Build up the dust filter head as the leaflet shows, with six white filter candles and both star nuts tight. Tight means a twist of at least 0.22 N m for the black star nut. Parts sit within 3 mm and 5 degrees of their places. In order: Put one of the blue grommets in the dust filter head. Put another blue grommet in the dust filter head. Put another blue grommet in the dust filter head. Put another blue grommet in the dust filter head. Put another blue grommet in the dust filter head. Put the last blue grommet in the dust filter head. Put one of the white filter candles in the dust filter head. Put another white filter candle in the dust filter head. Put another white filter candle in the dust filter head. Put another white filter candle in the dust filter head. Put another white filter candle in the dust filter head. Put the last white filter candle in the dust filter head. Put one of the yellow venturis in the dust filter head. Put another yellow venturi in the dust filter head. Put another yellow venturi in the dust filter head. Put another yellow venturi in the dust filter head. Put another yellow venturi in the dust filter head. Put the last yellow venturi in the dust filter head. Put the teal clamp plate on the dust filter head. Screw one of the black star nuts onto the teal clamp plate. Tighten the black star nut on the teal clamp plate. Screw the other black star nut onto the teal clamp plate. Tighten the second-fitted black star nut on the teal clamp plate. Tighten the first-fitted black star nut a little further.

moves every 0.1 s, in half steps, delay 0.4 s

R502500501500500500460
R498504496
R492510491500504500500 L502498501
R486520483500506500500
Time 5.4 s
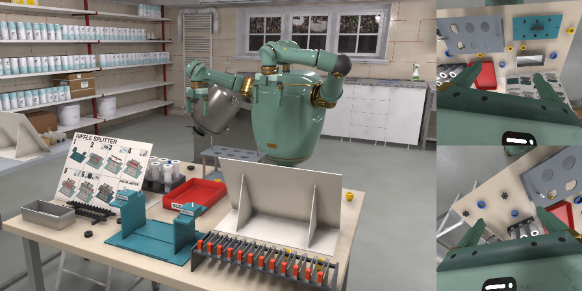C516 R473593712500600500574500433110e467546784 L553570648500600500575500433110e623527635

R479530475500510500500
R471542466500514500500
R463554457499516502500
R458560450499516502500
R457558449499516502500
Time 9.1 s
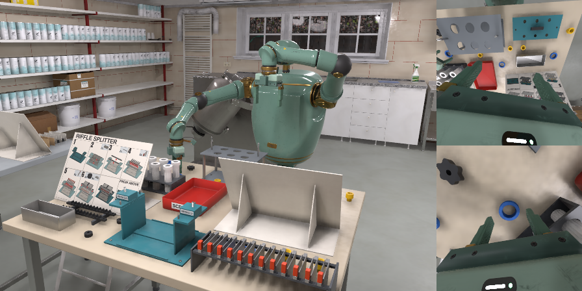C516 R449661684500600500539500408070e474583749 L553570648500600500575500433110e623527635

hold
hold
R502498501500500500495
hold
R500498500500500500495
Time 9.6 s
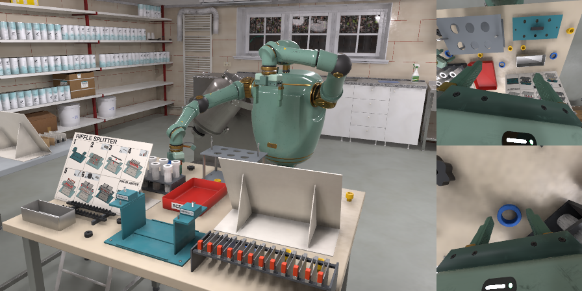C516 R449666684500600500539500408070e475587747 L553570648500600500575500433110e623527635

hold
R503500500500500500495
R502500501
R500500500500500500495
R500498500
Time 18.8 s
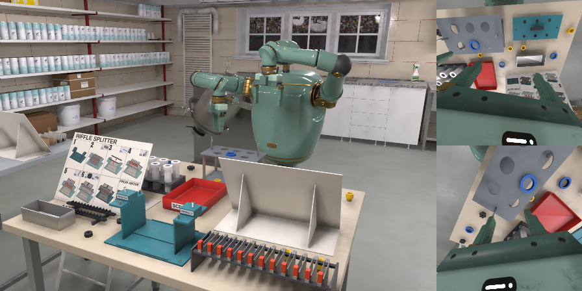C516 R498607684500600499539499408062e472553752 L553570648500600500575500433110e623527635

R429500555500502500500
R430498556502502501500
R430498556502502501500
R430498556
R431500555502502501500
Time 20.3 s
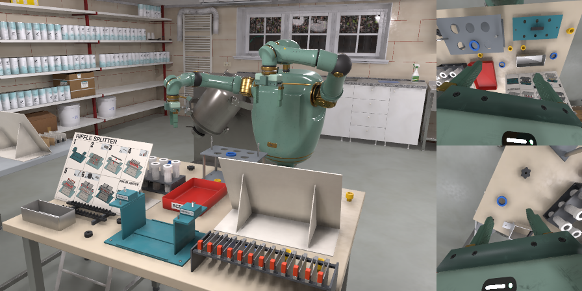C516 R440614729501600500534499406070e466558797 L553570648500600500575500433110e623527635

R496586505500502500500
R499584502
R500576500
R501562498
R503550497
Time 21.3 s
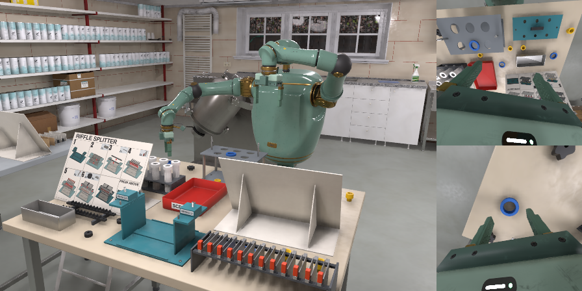C516 R432655736501600500532500405070e466574794 L553570648500600500575500433110e623527635

hold
hold
hold
R500496500
hold
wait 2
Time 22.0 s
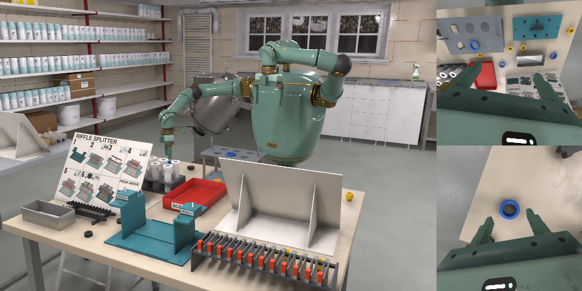C516 R432658736501600500532500405070e466576794 L553570648500600500575500433110e623527635

R502514501
R502526501
R501532498
R501530498500500503500
R503522500
R502514501
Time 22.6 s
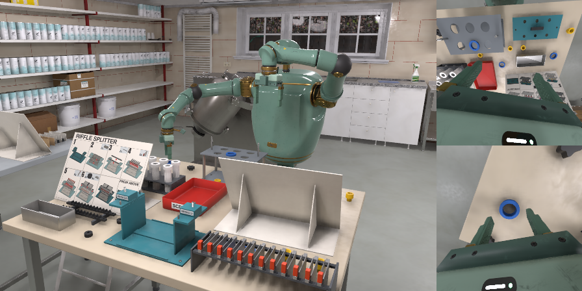C516 R432659736501600500532500405070e466576793 L553570648500600500575500433110e623527635

hold
R500502500
R500500500500502500495
hold
R502498501500500500495
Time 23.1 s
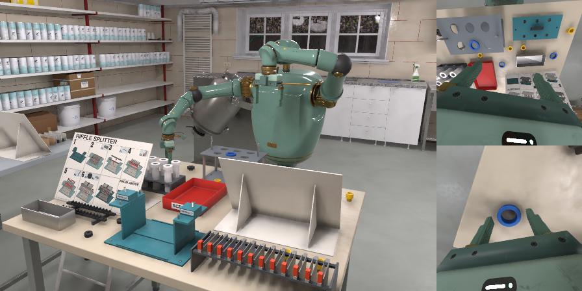C516 R432666736499600500532500405070e466580792 L553570648500600500575500433110e623527635

hold
R500498500500500500495
R500500500
R502500501500500500495
hold
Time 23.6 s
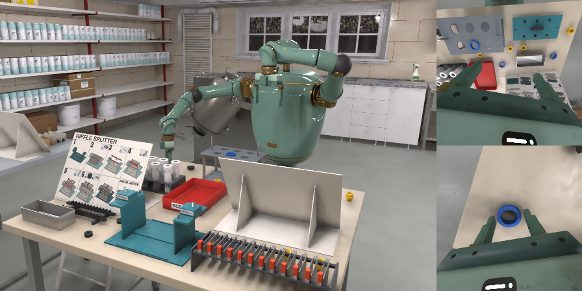C516 R432667736500600500531500405060e466580791 L553570648500600500575500433110e623527635

R500498500500500500495
hold
hold
hold
R502488501500500500495
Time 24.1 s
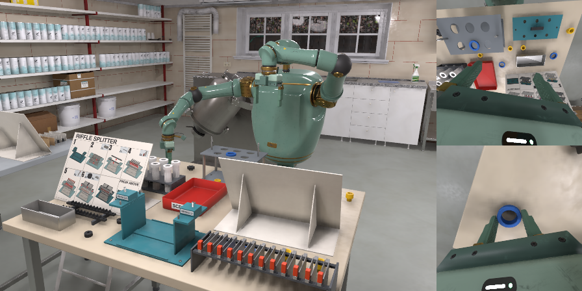C516 R432667736500600500531500405050e466580791 L553570648500600500575500433110e623527635

R502476501
R500460500
R500442497
R501426498500500500504
R501414498
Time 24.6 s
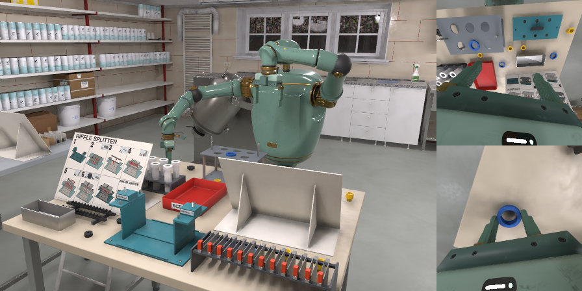C516 R432665736500600500531500405049e466579792 L553570648500600500575500433110e623527635

R500410500
R500412497
R504410498
R508408499
R518410494
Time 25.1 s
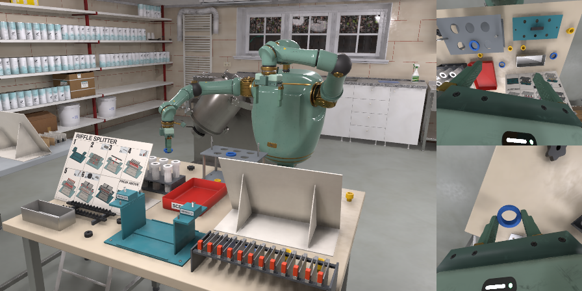C516 R432646735499600500531500405049e466572796 L553570648500600500575500433110e623527635

R527412489
R541422482
R554432472
R564446467
R571460465
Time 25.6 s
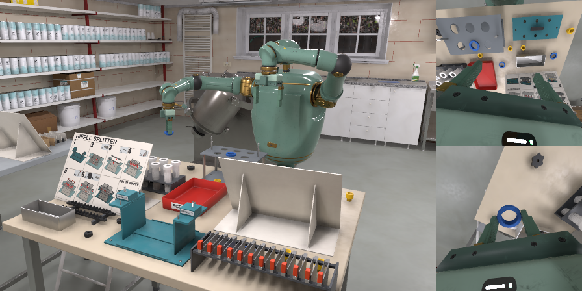C516 R435621734499600500531500405049e466563799 L553570648500600500575500433110e623527635

R576474462
R581484458
R583492457
R581496455e498490459
R582500454e497492453
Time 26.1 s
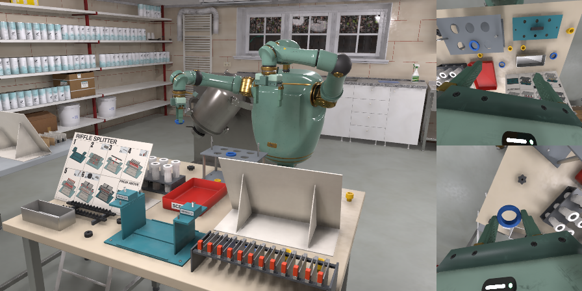C516 R449606727499600500531500405049e467556797 L553570648500600500575500433110e623527635

R581500453e498494449
R582498454
R585498456
R584498458
R581502458
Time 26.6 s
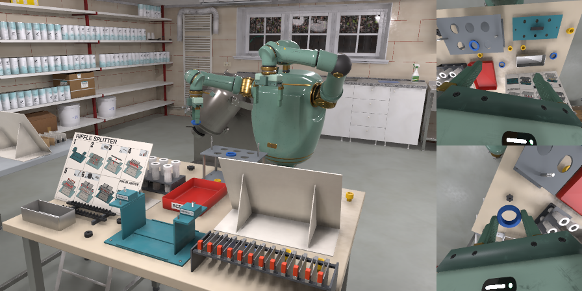C516 R473604713499600500531501405049e466554787 L553570648500600500575500433110e623527635

R577516460
R572534466
R554552475
R537564481
R520564491
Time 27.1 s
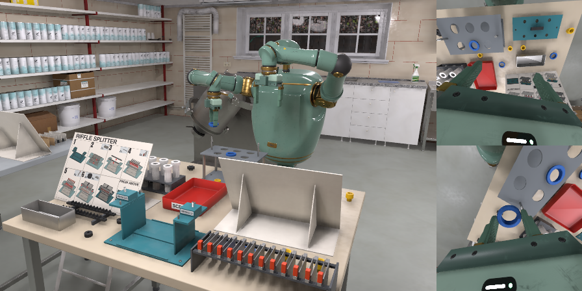C516 R496605701499600500531501405049e467552769 L553570648500600500575500433110e623527635

R510558498498500499500
R504548501
R502538501
R500528500
R500520500
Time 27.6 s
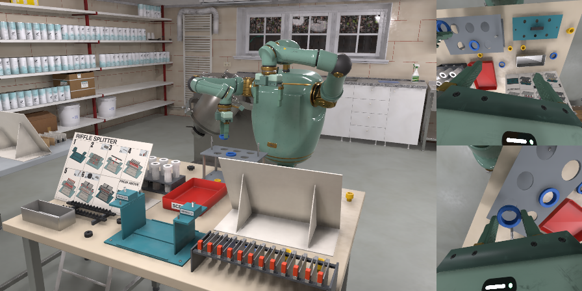C516 R507620696500600500531501405049e469560757 L553570648500600500575500433110e623527635

hold
hold
hold
hold
R499500502
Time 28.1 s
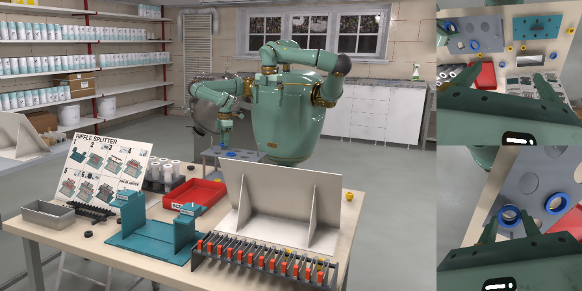C516 R508629696500600500531500405049e469566757 L553570648500600500575500433110e623527635

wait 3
R501500498
R503504497
R503508497
R501510498
R500508500
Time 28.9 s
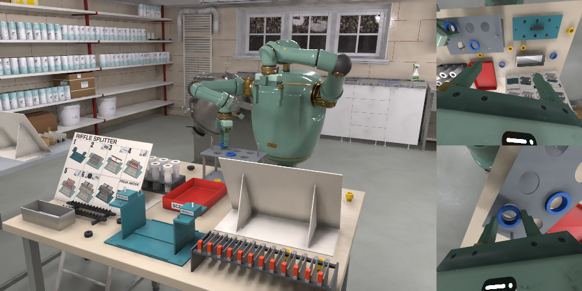C516 R507629696500600500531500405049e469566757 L553570648500600500575500433110e623527635

R500508503
R502508501
R500508500
R500508500
R500510500
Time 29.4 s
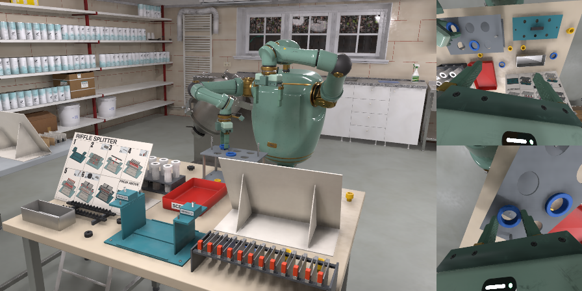C516 R508631695500600500531500405049e469568756 L553570648500600500575500433110e623527635

R500508500
R500508500
R500508500
R500500500
hold
